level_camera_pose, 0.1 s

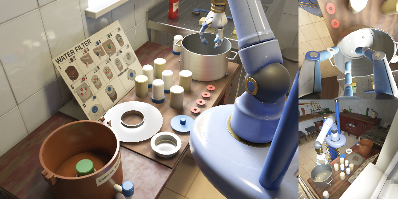R 276 597 1163, -1 100 6, -31 -6 95, 48, tips 0 -36 146, 26 15 147, -26 15 147. Base. Camera 805, -1 62 79, 100 1 0
R569649541499600506469494595048t500500500i500500500m500500500 B500500500

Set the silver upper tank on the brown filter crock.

R569650536499600507482493598044t500504500
